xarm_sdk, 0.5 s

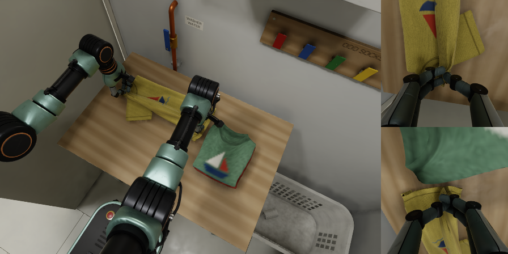R 608 -162 860, 3 0 -100, -99 13 -3, 0, tips 0 1 140, 12 -2 142, -12 5 145. L 601 157 863, 10 -5 -99, -99 -4 -10, 0, tips 0 6 142, 12 -6 144, -12 -8 144. Base. Camera 288 -278 1608, 36 17 -91, 47 -88 2
right.set_servo_cartesian([607.6, -161.7, 860.3, -178.4, 0.3, -97.4])
right.set_gripper_position(0)
right.move_thumb(0.0, 1.5, 140.4)
right.move_index(11.5, -2.0, 141.9)
right.move_middle(-11.5, 4.7, 145.0)
left.set_servo_cartesian([601.4, 157.3, 862.8, -174.4, -2.9, -87.8])
left.set_gripper_position(0)
left.move_thumb(0.0, 5.7, 141.9)
left.move_index(11.5, -6.3, 144.4)
left.move_middle(-11.5, -7.8, 144.5)
base.move(0.0, 0.0, 0.0)

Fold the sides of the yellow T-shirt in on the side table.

right.set_servo_cartesian([586.8, -163.8, 836.3, -181.4, -0.1, -97.3])
right.move_thumb(0.0, 19.4, 128.5)
right.move_index(11.5, -15.0, 134.9)
right.move_middle(-11.5, -13.0, 135.4)
left.set_servo_cartesian([584.8, 155.3, 844.4, -176.8, -2.6, -87.7])
left.move_thumb(0.0, -13.8, 129.4)
left.move_index(11.5, 10.4, 135.7)
left.move_middle(-11.5, 10.2, 135.4)
base.move(0.1, 0.0, 0.0)
